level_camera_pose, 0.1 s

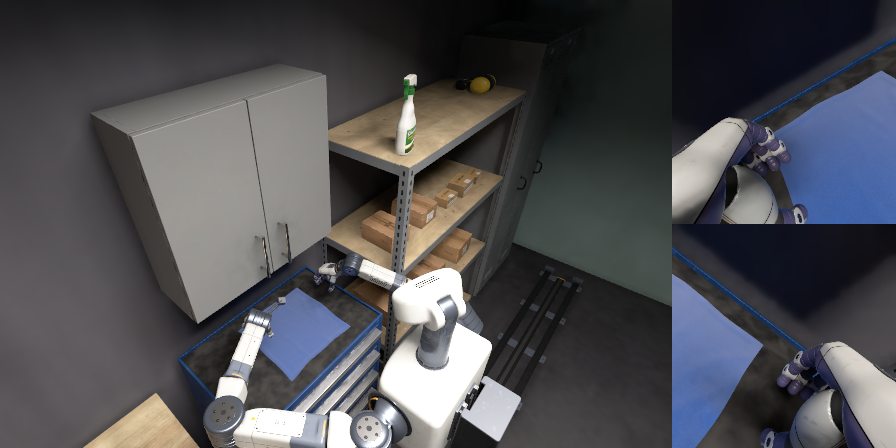R -74 1186 1185, -15 99 5, -78 -14 61, 46, tips 15 16 124, 21 78 125, 4 77 125, -12 78 122, -27 80 109. L -278 1125 903, 22 96 16, 67 -3 -74, 46, tips 15 -16 124, 21 -77 125, 4 -77 125, -13 -78 122, -27 -80 109. Base. Camera 1252, -1 59 81, 100 2 0
R482796546485599505422486561046t500500500i500500500m500500500r500500500l500500500 L431781476522596516567497426046t500500500i500500500m500500500r500500500l500500500 B500500500

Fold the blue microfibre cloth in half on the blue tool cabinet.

R472797549489599504424489564046t501500499l500501500 L422790483514598512569499427046i500501500l500499500
